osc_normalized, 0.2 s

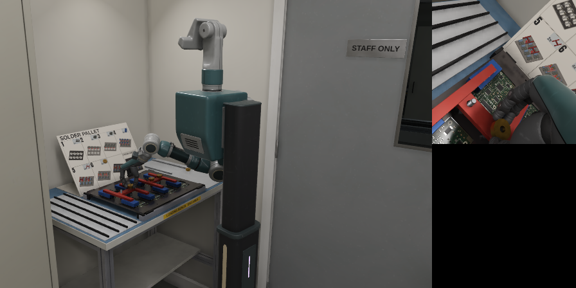R 465 85 77, 0 0 -100, 91 42 0, 20, tips 14 26 124, 24 60 125, 6 63 125, -10 43 57, -22 42 52. Base. Camera -848 903 669, 67 -69 -26, -71 -70 2

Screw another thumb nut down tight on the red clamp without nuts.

[0.001, 0.003, 0.000, 0.004, -0.009, -0.004, 0.88, -0.006, -0.036, 0.012, 0.002, 0.010, 0.005, 0.001, 0.020, 0.009, 0.000, 0.000, 0.000, 0.000, 0.000, 0.000, 0.000, 0.000, 0.000]
